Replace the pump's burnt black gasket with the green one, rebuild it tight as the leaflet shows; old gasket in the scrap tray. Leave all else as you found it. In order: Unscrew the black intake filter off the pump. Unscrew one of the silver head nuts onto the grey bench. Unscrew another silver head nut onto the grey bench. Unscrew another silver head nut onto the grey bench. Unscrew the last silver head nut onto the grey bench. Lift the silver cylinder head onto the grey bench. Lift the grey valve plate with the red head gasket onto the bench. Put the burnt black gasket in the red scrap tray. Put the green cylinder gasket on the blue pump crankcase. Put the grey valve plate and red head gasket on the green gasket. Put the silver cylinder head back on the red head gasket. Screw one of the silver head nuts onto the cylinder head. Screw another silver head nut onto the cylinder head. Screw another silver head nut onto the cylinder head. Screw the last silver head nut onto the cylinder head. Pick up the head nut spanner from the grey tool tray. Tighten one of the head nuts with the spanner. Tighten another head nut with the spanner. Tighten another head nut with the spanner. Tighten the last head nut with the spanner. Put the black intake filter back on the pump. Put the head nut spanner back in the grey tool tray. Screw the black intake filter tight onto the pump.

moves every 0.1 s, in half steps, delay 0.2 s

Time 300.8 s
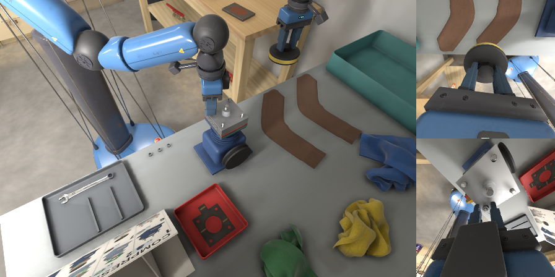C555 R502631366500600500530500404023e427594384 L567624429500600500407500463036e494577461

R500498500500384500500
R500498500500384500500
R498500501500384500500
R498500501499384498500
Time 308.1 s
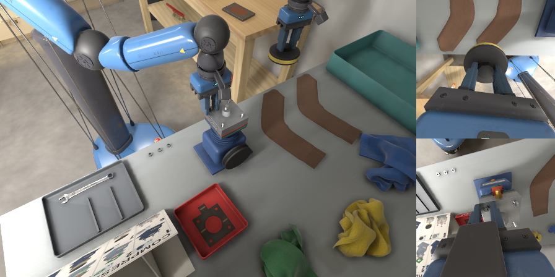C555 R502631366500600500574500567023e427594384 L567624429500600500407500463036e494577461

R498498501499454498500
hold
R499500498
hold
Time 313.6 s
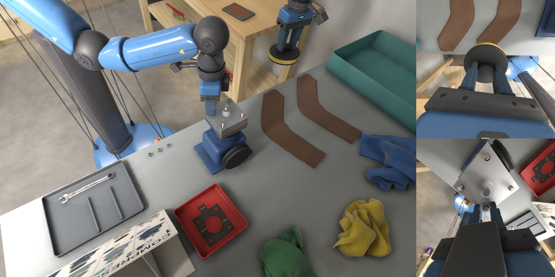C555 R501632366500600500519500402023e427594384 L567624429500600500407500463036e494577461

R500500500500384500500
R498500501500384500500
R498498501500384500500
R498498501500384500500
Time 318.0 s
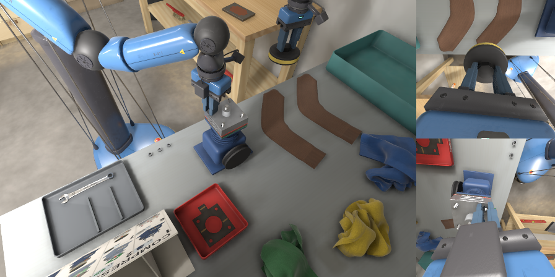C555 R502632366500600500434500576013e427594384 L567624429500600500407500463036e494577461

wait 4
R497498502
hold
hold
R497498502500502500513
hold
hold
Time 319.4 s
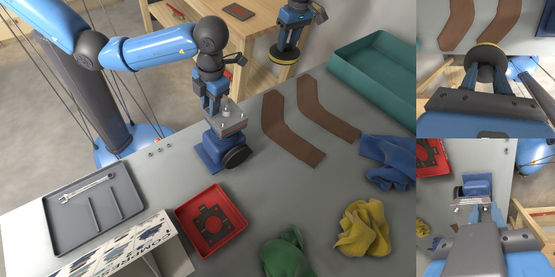C555 R501632366500600500438500579026e427594384 L567624429500600500407500463036e494577461

hold
hold
R497474499499498491500
R488456500497494485500
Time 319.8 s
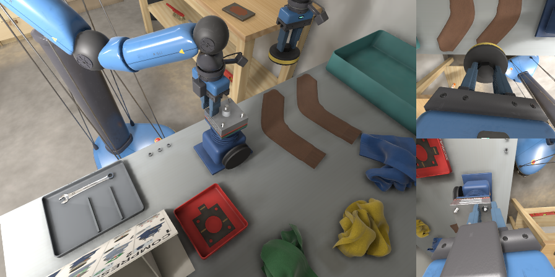C555 R501632366500600500438500579026e427594384 L567624429500600500407500463036e494577461

R458474501493472483500
R430504503490450485500
R424540504494440499500
R432566506497438514500
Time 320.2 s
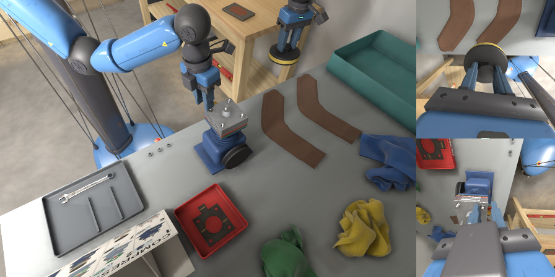C555 R493627366512599497424512564026e416602386 L567624429500600500407500463036e494577461

R444584506500438519500
R450592504502438518500
R454592504500438512500
R454592504499438503500
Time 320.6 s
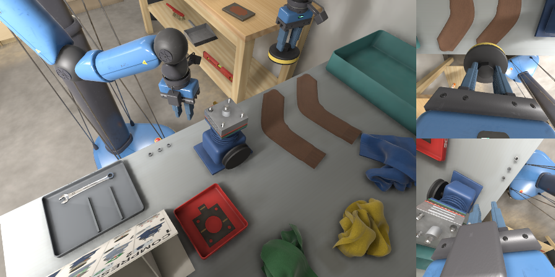C555 R480644367502600500402502521026e405608388 L567624429500600500407500463036e494577461

R454590504500440500500
R453590505500440500500
R454590504500438500500
R459584503500442500500
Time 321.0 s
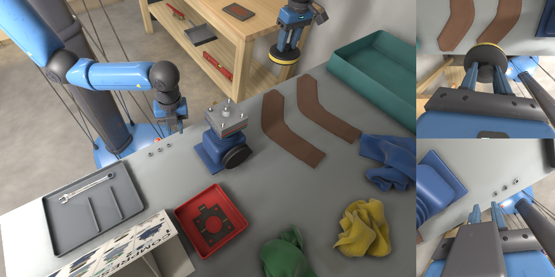C555 R470665368500600500403500474026e394612391 L567624429500600500407500463036e494577461

R475550502499466498500
R493516500499488498500
hold
hold
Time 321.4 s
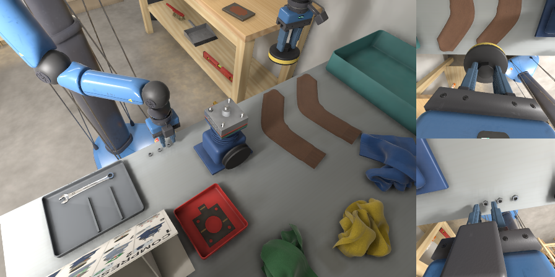C555 R464677368500600500414500448026e388614392 L567624429500600500407500463036e494577461

hold
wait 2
R502498499
hold
hold
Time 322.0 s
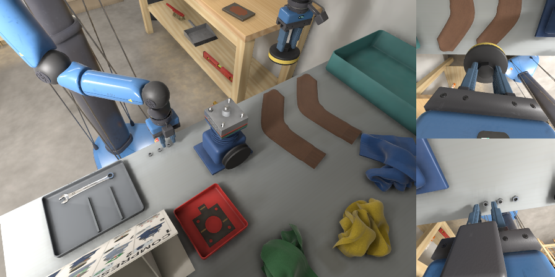C555 R465677368500600500414500448026e388614392 L567624429500600500407500463036e494577461

hold
R498514501
R498526501
R498524501
R500518500
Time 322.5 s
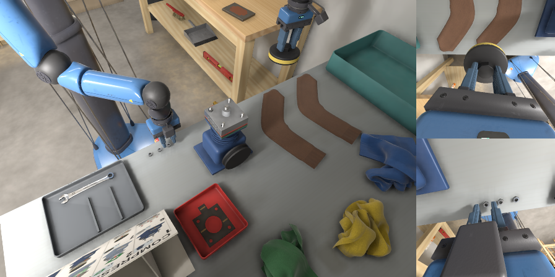C555 R465679368500600500414500448026e389614392 L567624429500600500407500463036e494577461

R500510500
hold
hold
R498500501500500500474
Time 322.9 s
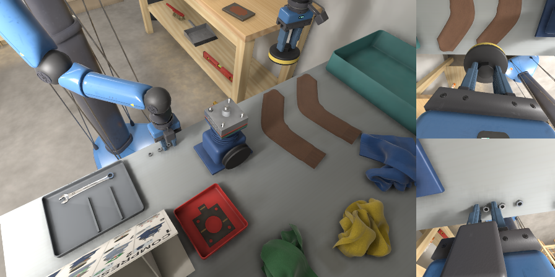C555 R465682368500600500414500448026e389614392 L567624429500600500407500463036e494577461

hold
hold
hold
hold
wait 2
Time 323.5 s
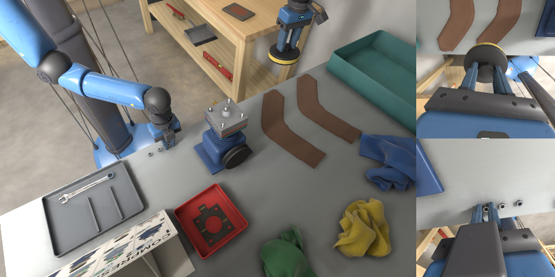C555 R465683368500600500414500448012e389614392 L567624429500600500407500463036e494577461

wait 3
R511466498500480500500
R524432496500456500500
R536416496500436500500
R542412494500422500500
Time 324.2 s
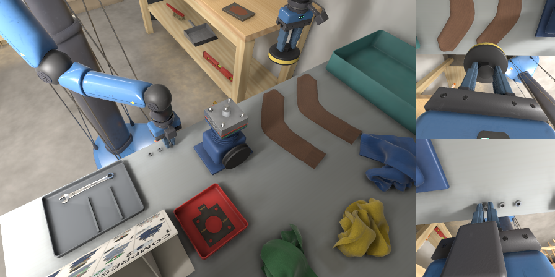C555 R467675368500600500424500435012e391613392 L567624429500600500407500463036e494577461

R546410494501416502500
R546412494501414502500
R546412494500414500500
R546412494499414498500
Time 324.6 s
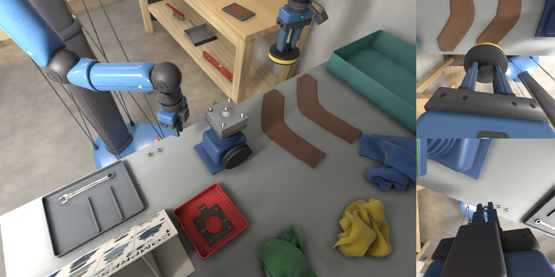C555 R477656367500600501477501403012e401610389 L567624429500600500407500463036e494577461

R546412494497414495500
R548412493493416490500
R554418491492416488500
R559428492491414489500
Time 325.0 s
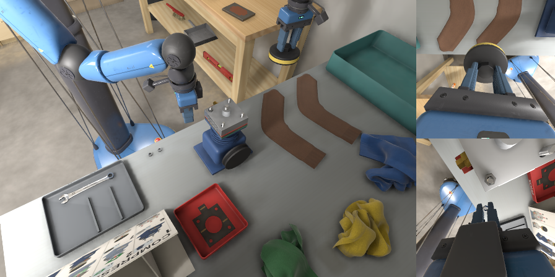C555 R488636365504600499541497409012e413604386 L567624429500600500407500463036e494577461

R567442492492414495500
R573456491493416504500
R579472489498418511500
R582484490501420516500
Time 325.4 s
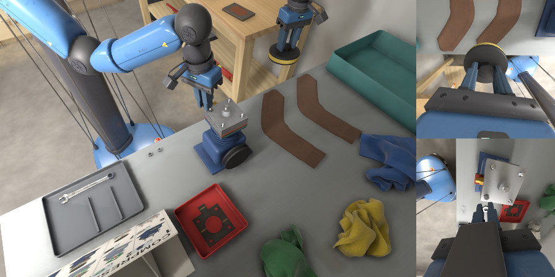C555 R502623363508600498588492454012e426594383 L566624429500600500407500463036e494577461

R582490490500420512500
R580494491499422503500
R557506492499448498500
R526520495499480496500
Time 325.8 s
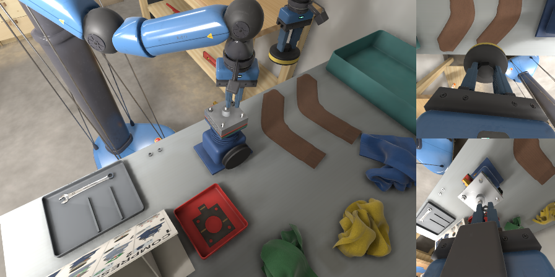C555 R521620361499600501599501514012e445573380 L567624429500600500407500463036e494577461

R507530500
R500532500
R497520499
hold
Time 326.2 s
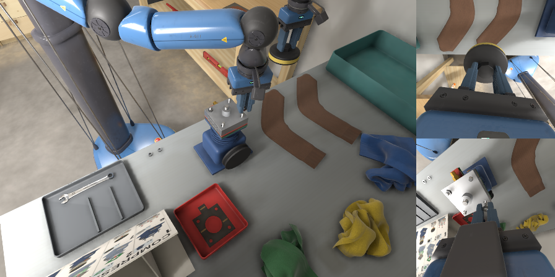C555 R524626360500600500597500523012e447570379 L567624429500600500407500463036e494577461

R500502500
hold
hold
R500500500
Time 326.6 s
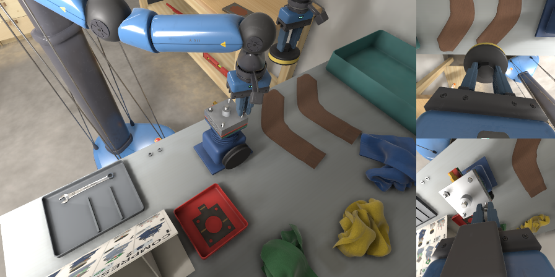C555 R524627360500600500597500522012e446570379 L567624429500600500407500463036e494577461

R500504500
R501508502
R501510502
R500510500
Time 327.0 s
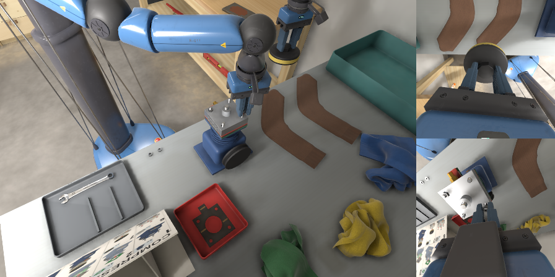C555 R525628360500600500597499522012e447570379 L567624429500600500407500463036e494577461

R500510500
hold
R500500500
hold
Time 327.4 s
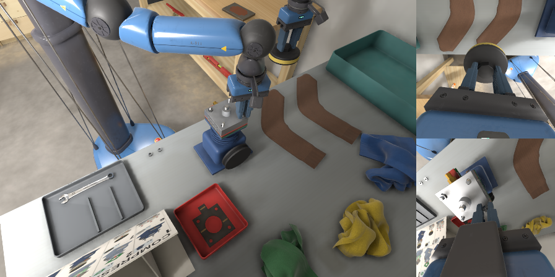C555 R524630360500600500597500522012e447569379 L567624429500600500407500463036e494577461

hold
hold
R500500500500548500500
R500500500500596500500
R500500500500610500500
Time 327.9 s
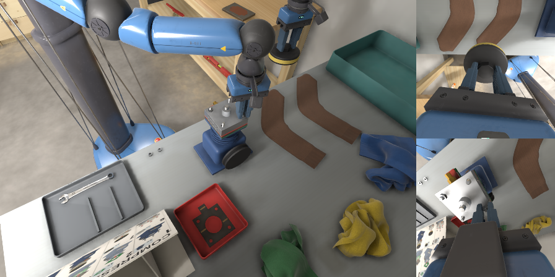C555 R524630360500600500599500517012e447570379 L567624429500600500407500463036e494577461

R500500500500610500500
R500500500500610500500
R500500500500610500500
R500500500500610500500
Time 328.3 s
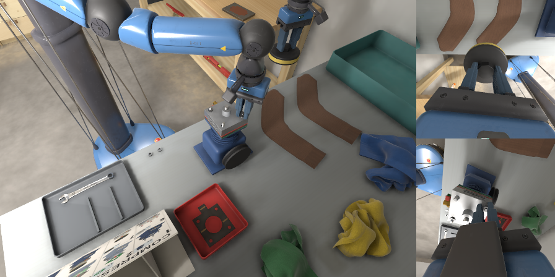C555 R525630360500600500578500438012e447570379 L567624429500600500407500463036e494577461

R500500500501612502500
R500500500500612500500
R498500501500610500500
R498500501500610500500
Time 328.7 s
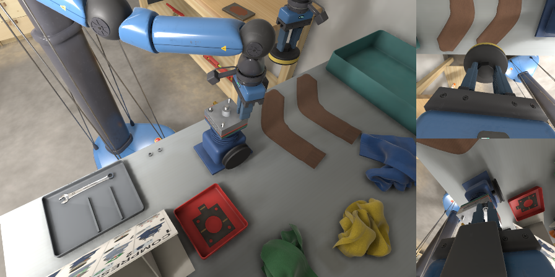C555 R525630360500600500504500400012e447569379 L567624429500600500407500463036e494577461

R498500501500612500500
R498500501502610499500
R498500501502610499500
R498500501500612500500
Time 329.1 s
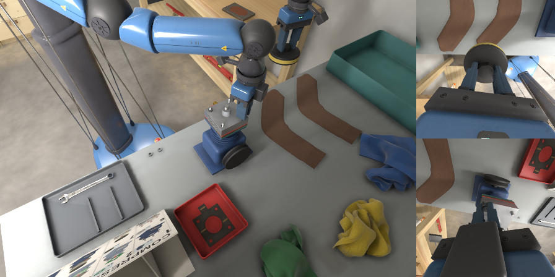C555 R525630360500600500427500431012e447569379 L567624429500600500407500463036e494577461

R498500501500612500500
R499500503500610500500
R501500502500610500500
R501500502502612499500
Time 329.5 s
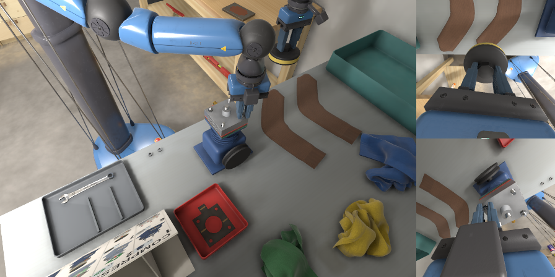C555 R524630360500600500400500510012e447569379 L567624429500600500407500463036e494577461

R501500502502612499500
R501500502500610500500
R501500502500602500500
R501500502500564500500
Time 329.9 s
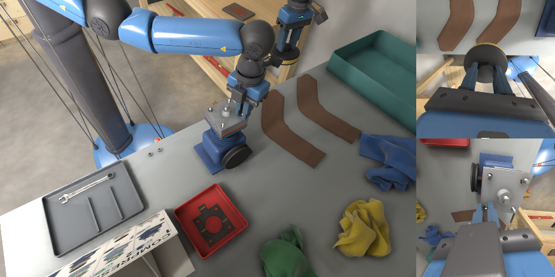C555 R524631360500600500442500582012e447569379 L566624429500600500407500463036e494577461

hold
hold
hold
R501500502500500500511
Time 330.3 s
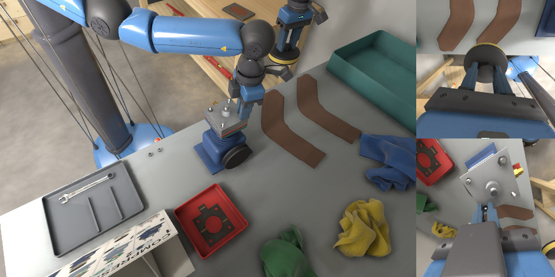C555 R524631360500600500478500597012e447569379 L566624429500600500407500463036e494577461

hold
hold
hold
R500500500
hold
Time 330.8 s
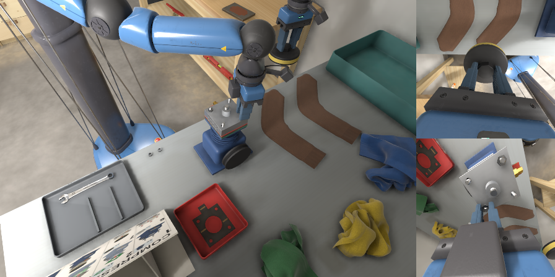C555 R525631360500600500478500598023e447569379 L567624429500600500407500463036e494577461

R499498498500472500500
R499498498500424500500
R497498499500394500500
R498500501500386500500
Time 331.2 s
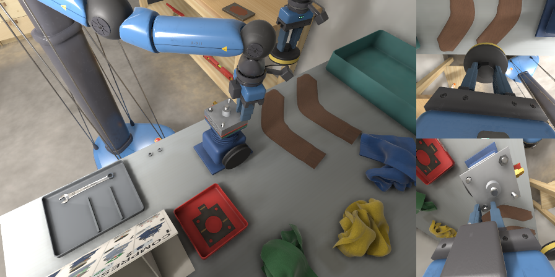C555 R525631360500600500461500592023e447569379 L567624429500600500407500463036e494577461

R500500500500384500500
R500498500500384500500
R498498501500384500500
R498498501500384500500
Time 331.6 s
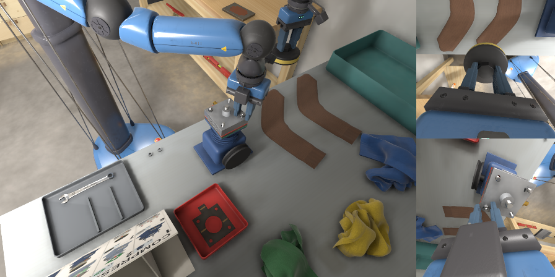C555 R525631360500600500404500529023e447569379 L567624429500600500407500463036e494577461

R500498500500384500500
R500500500500384500500
R498500501500382500500
R498498501500384500500
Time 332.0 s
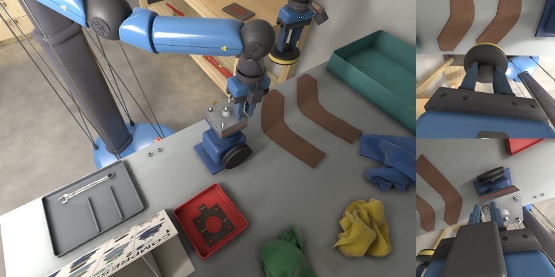C555 R525631360500600500418500443023e447569379 L567624429500600500407500463036e494577461

R500498500500384500500
R499500498500384500500
R497500499500384500500
R498498501500384500500
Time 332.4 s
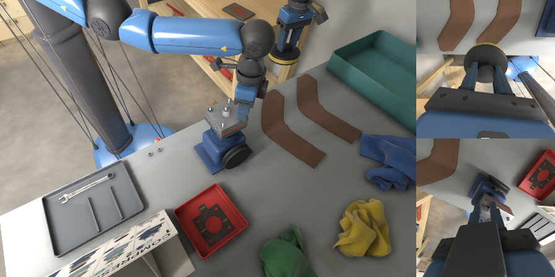C555 R525631360500600500493500400023e447570379 L567624429500600500407500463036e494577461

R498498501500382500500
R500498500498384501500
R500500500498384501500
R500498500500384500500
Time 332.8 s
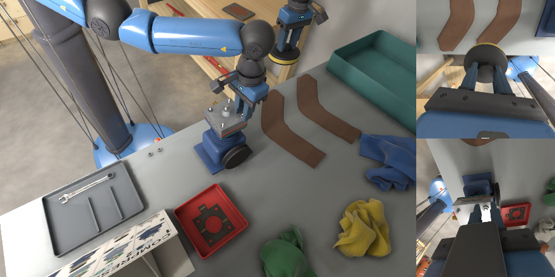C555 R524631360500600500574500433023e447569379 L567624429500600500407500463036e494577461

R498498501502384499500
R498500501500384500500
R500500500500392500500
R500498500500408500500
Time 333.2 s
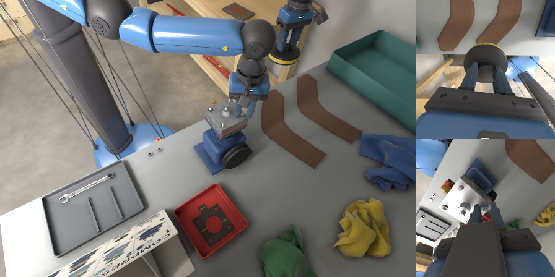C555 R525631360500600500599500515023e447569379 L567624429500600500407500463036e494577461

R498498501499438498477
R498500501500472500500
hold
hold
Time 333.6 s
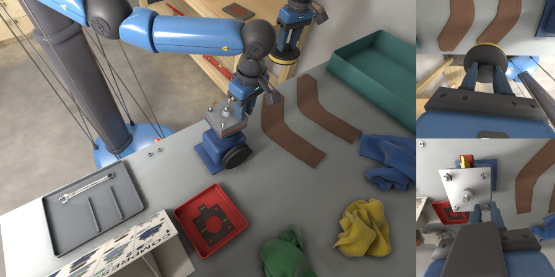C555 R525631360500600500574500568023e447569379 L567624429500600500407500463036e494577461

hold
hold
hold
hold
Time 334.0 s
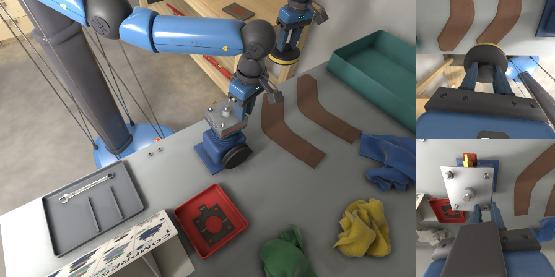C555 R525631360500600500573500568018e447569379 L567624429500600500407500463036e494577461

hold
hold
R498498501500526500500
R498498501500572500500
R498498501500604500500
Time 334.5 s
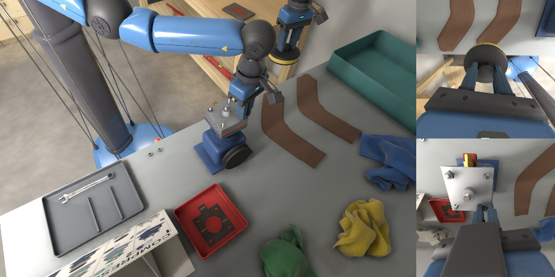C555 R525631360500600500575500566012e447569379 L567624429500600500407500463036e494577461

R500498500500612500500
R500498500500612500500
R500498500499612498500
R501498502500614500500
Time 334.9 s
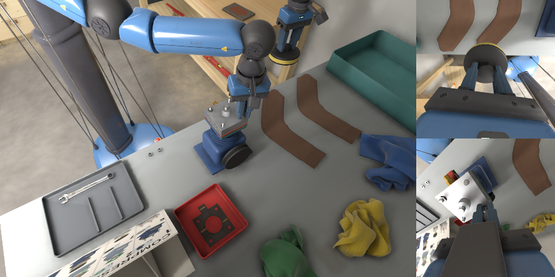C555 R524631360500600500600500495012e447569379 L567624429500600500407500463036e494577461

R501498502500614500500
R501498502500612500500
R500498500500612500500
R500498500499614498500
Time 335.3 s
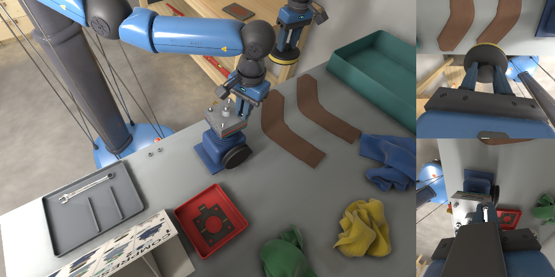C555 R524631360500600500560500420012e447569379 L567624429500600500407500463036e494577461

R500498500500614500500
R500498500500612500500
R500500500500612500500
R500500500500612500500
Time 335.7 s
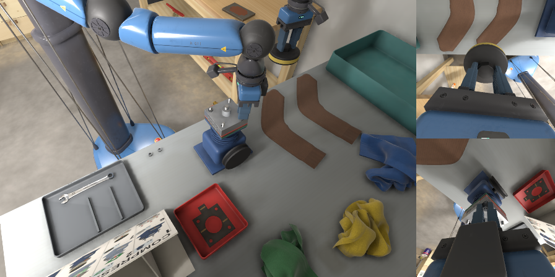C555 R524631360500600500477500403012e447569379 L567624429500600500407500463036e494577461

R500500500500614500500
R500500500500614500500
R500500500500612500500
R500500500500612500500
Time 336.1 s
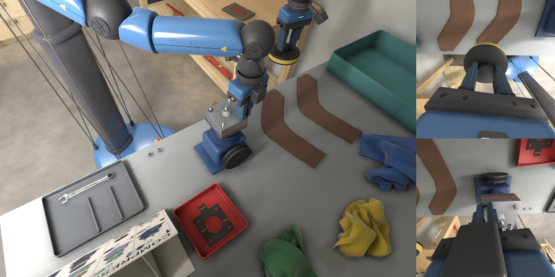C555 R524631360500600500411500455012e447569379 L567624429500600500407500463036e494577461

R500500500500614500500
R500500500500614500500
R500500500500612500500
R500500500498612501500
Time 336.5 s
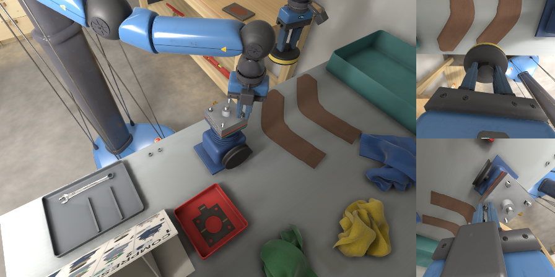C555 R525631360500600501408500539012e447569379 L567624429500600500407500463036e494577461

R500500500498614501500
R500500500500588500500
R500500500500540500500
hold
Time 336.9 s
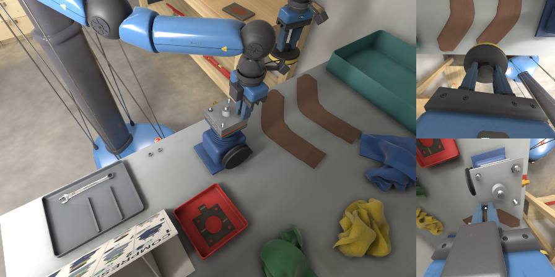C555 R525631360500600500468500595012e447569379 L567624429500600500407500463036e494577461

hold
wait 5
R500500500500500500511
hold
hold
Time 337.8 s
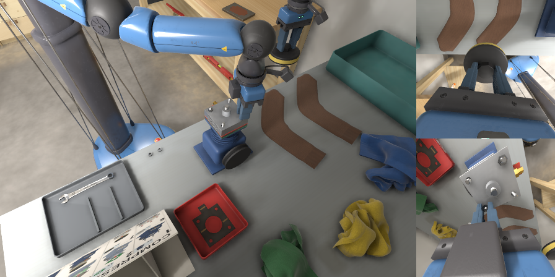C555 R525631360500600500477500597012e447569379 L567624429500600500407500463036e494577461

hold
R498500501
hold
R498498501500474500500
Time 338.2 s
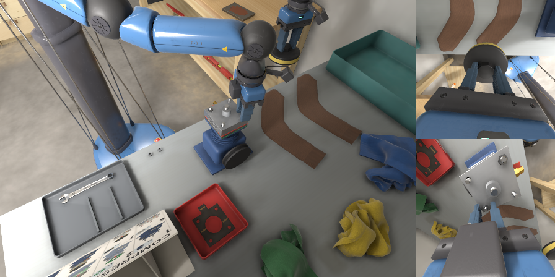C555 R525631360500600500477500597023e447569379 L567624429500600500407500463036e494577461

R500498500500426500500
R500500500500394500500
R498500501502384499500
R498498501502384499500
